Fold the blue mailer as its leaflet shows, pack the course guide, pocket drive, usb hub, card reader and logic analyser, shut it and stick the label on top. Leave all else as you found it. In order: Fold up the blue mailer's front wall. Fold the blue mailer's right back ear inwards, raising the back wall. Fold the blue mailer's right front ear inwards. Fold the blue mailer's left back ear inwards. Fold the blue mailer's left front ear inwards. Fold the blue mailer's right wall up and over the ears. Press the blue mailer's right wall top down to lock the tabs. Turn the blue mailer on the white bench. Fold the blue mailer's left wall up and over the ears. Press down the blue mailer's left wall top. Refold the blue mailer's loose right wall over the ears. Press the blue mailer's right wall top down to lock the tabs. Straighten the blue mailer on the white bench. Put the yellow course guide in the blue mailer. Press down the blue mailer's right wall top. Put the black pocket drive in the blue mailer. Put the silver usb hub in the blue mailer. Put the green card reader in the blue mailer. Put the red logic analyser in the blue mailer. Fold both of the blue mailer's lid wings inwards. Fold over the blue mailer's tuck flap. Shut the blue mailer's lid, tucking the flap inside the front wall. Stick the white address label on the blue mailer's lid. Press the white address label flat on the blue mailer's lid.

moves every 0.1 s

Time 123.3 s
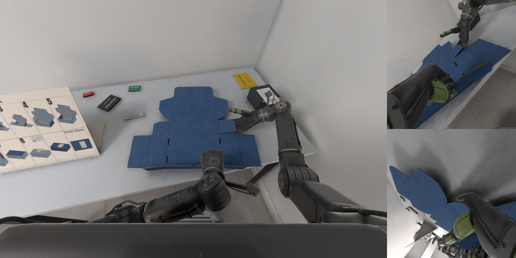C554 R537633362400491502491599514096t515488623i521609623m504606625r488606622l473602603e574611282 L518637305503598517488517402000t515461624i521449625m505449625r487453621l473451609e445625256 E500555

hold
Ri500499500
Ri500498500
Ri500498500l500501500
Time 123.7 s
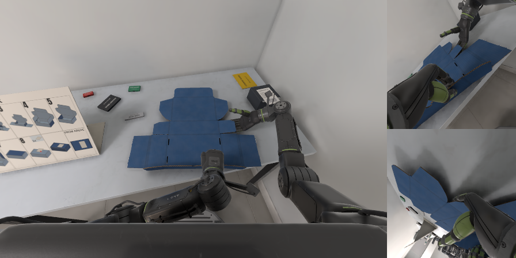C554 R537633362400491502491599514096t515488623i521608623m504607625r488606622l473602603e574611282 L518637305503598517488517402000t515461624i521449624m505449625r487453620l473451609e446625256 E500555

Ri500498501
hold
Rl499501500 Li499520490r503509495
hold
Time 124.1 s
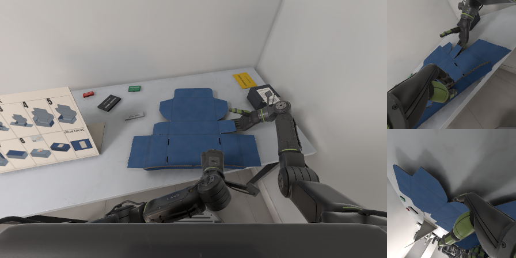C554 R537633362400491502491599514096t515488623i521606624m504607625r488606622l472604602e574611282 L518637305503598517488517402000t515461624i520449625m505449625r488453620l473451609e446625256 E500555

hold
Li500519490r500507495
Rl499502499
hold
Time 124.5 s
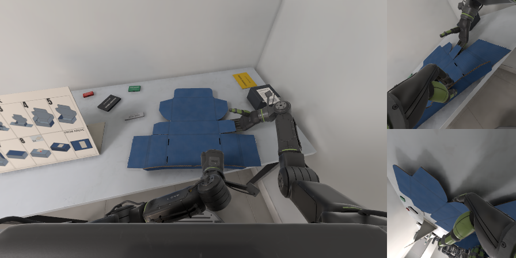C554 R537633362400491502491599514096t515488623i521606624m504607625r488606622l472604602e574611282 L518637305503598517488517402000t515461624i520449625m505449625r488453620l473451609e445625256 E500555

hold
hold
Rl501499500 Lt499482493i500512495m500502499r501504497
Lt500497499i500502499m500501500r500501500
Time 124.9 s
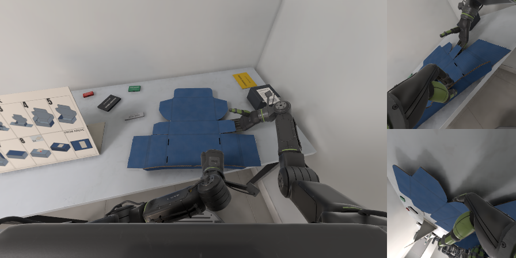C554 R537633362400491502491599514096t515488623i521606624m504607625r488606622l471605602e574611282 L518637305503598517488517402000t515462624i520449625m505449625r488453620l473451609e445625256 E500555

Lt500502500i500498500m500498500r500498500l500498500
Ri500499500 Lt500503500i500496500m500496500r500496500l500496500
Lt500507500i500492500m500491500r499488500l499490500
Lt500520499i500479500m500481500r500478501l499475500
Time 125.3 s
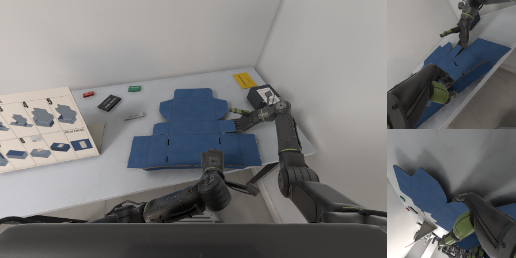C554 R537633362400491502491599514096t515488623i521606624m504607625r488606622l472604602e574611282 L518637305502598517488517402006t515466624i520444625m505445625r488447620l473447609e446625256 E500555

Lt500528499i500470500m500470500r500467502l499472502
Lt500534500i501465501m500467501r500464502l500469499
Ri500498501 Lt500527500i501468499m500466500r500467501l500474495
Ri500496501 Lt500519498r500479499l501484494
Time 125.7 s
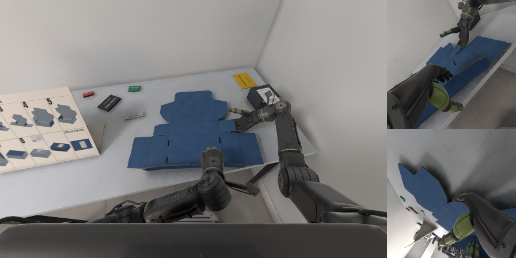C554 R537633362400491502491599514096t515488623i521606624m504607625r488606622l472604602e574611282 L518637306502598517488517402084t515503625i520402626m505405626r487404623l472408608e446625256 E500555

Ri500495501 Lr500490499l501490495
Ri500495501 Lt500504499l500493496
Ri500495501
Ri500495502 Lr500499500
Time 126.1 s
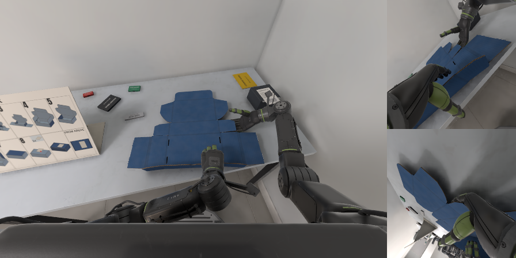C554 R537633362400491502491599514096t515488623i521601625m504607625r488606622l472604602e574611282 L518637306502598517488517402096t515512623i521394624m505394625r487394622l473400604e446625256 E500555

Ri500495502 Ll499496498
Ri500495501
Ri500496501
hold
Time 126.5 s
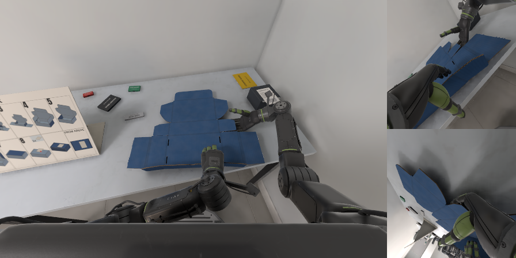C554 R537633362400491502491599514096t515488623i521596627m504607625r488606622l472604602e574611282 L518637305502598517488517402096t515512623i521394624m505394625r487393622l472396602e446625256 E500555

L498492500499501500500e501499507
Ri500499500 L495476502495504501500
L491465504493507501500
Ri500501499 L490467505494510502500
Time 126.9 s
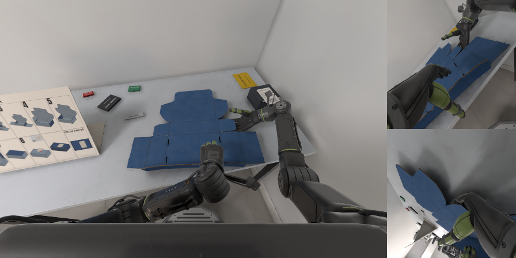C554 R537633362400491502491599514096t515488623i521596627m504607625r488606622l472604602e574611282 L517631306502599513484513402096t515512623i521394624m505394625r487393622l472396602e448624261 E500555

L489476507497512504500
Ri500499500 L488487508500514505500
Ri500497501 L487495508502516505500
L487498507503517504500
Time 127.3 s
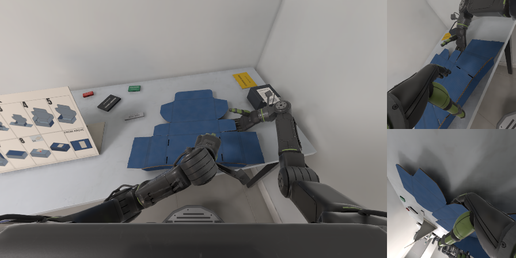C554 R537633362400491502491599514096t515488623i521597626m504607625r488606622l472604602e574611282 L512622310498599510462508408096t515512623i521394624m505394625r487393622l472396602e444622268 E500555

Ri500497501 L487498507503517505500e474493514
L488498507503517505500
Ri500499500 L488498507503517505500
Ri500501500 L487498507502517505500
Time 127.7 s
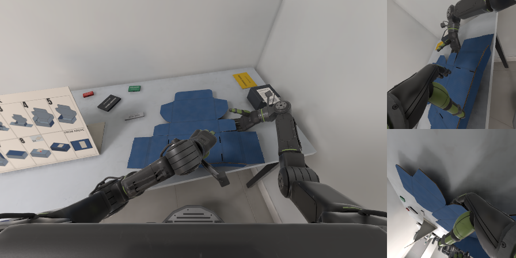C554 R537633362400491502491599514096t515488623i521595627m504607625r488606622l472604602e574611282 L507622313493599515439508421096t515512623i521394624m505394625r487393622l472396602e433619273 E500555

L487498507502517505500
Ri500501500 L487498508503517504500
L487498507503517504500
L486499507503517504500
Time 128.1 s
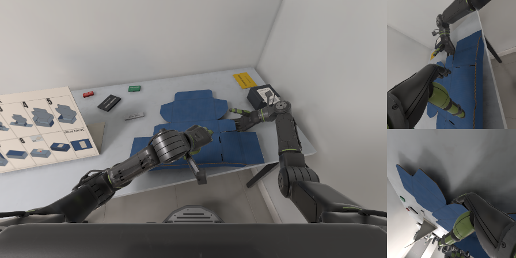C554 R537633362400491502491599514096t515488623i521598626m504607625r488606622l472604602e574611282 L501622317491597521421506439096t515512623i521394624m505394625r487393622l472396602e423614277 E500555

Ri500500499 L487502507504517504500
Ri500501499 L488508506505516503500
L489513505506516502500
Ri500498501 L490516504507516502500
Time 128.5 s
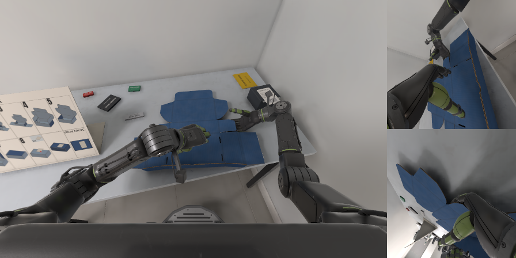C554 R537633362400491502491599514096t515488623i521599625m504607625r488606622l472604602e574611281 L497625320492595530408505461096t515512623i521394624m505394625r487393622l472396602e412610277 E500555

Ri500496502 L491516505507516502500
L491517505507517502500
Ri500498500 L491516506508517502500
Ri500500499 L490516506507517501500
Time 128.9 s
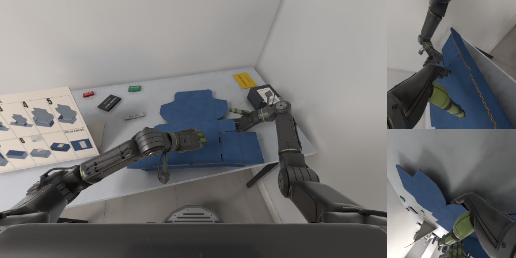C554 R537633362400491502491599514096t515488623i521597627m504607625r488606622l472604602e574611282 L493632323498591542401504485096t515512623i521394624m505394625r487393622l472396602e402605274 E500555

Ri500502499 L491520503508514501500
L494529496513507501500
L498533491513503501500
Ri500499500 L500524493508501500500
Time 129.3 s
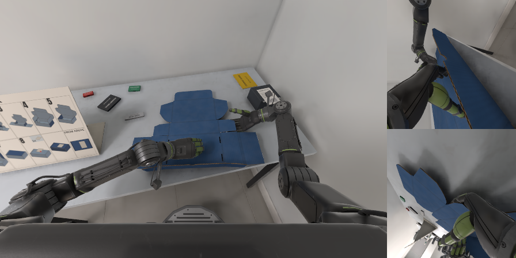C554 R537633362400491502491599514096t515488623i521600626m504607625r488606622l472604602e574611281 L491642324503584554400504499096t515512623i521394624m505394625r487393622l472396602e397606267 E500555

Ri500498500 L500514498
Ri500497501 L500510499
L499509499i501500500
Ri500495501 L499508499
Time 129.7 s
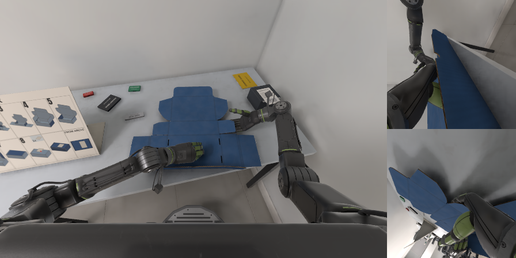C554 R537633362400491502491599514096t515488623i521602625m504606625r488606622l472604602e574611282 L491648323503582558400504500096t513513623i520394624m505394625r487393622l472396602e398607265 E500555

Ri500493502 L499507500t502499500
Ri501492502 L499506500
Lt504499501i503500500
Ri500492502 Lt504498501
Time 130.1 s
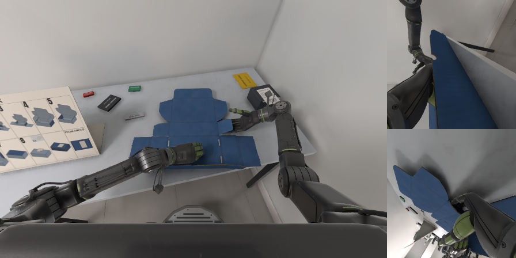C554 R537633363400491502491599514096t515488623i521600626m504606625r488606622l472604602e574611282 L491649324503582558400504499096t513514622i520394624m505394625r487393622l472396602e398608265 E500555

Li503500500
Lt505497501
hold
Lt505496502i503499500
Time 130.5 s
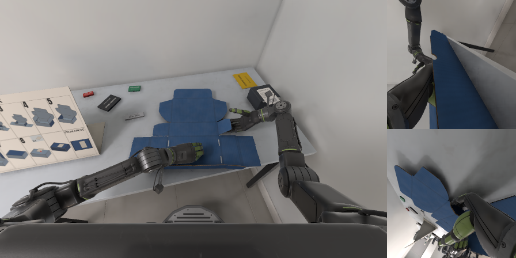C554 R537633363400491502491599514096t515488623i521598626m504606625r488606622l472604602e574611282 L491649324503581558400504499096t514514622i521395624m505394625r487393622l472396602e398608265 E500555

Ri500496500 Lt505496502
Ri500497500 Lt505495502i503499500
Lt506496501
Ri499496501 Lt506496501
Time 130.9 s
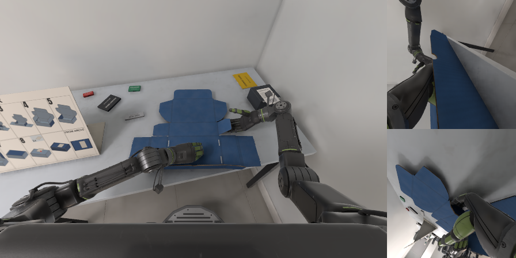C554 R537633362400491502491599514096t515488623i521598626m504606625r488606622l472604602e574611282 L491649324503581558400504499096t514513623i521394624m505394625r487393622l472396602e398608265 E500555

Ri499494502 Li502500500
hold
Ri499496501 Lt506495502
hold
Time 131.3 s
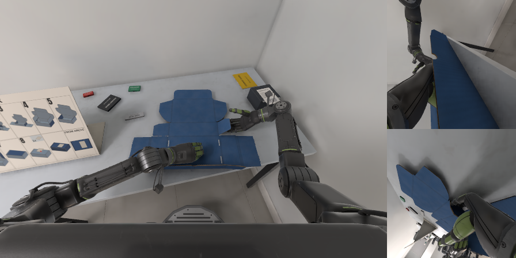C554 R537633363400491502491599514096t515488623i521597627m504606625r488606622l472604602e574611282 L491649324503581558400504499096t514514622i521394624m505394625r487393622l472396602e398608265 E500555

Ri500499500 Lt506494502
Ri500499500
Ri500499500 Lt507494501
Ri500499500 Lt507495501
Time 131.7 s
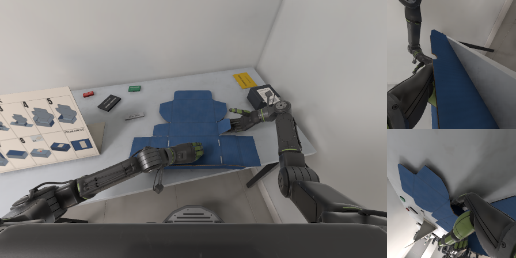C554 R537633363400491502491599514096t515488623i521599626m504606625r488606622l472604602e574611282 L491649324503581558400504500096t514513622i521394624m505394625r487393622l472396602e398608265 E500555

hold
hold
Li501500500
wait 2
Ri499497501
hold
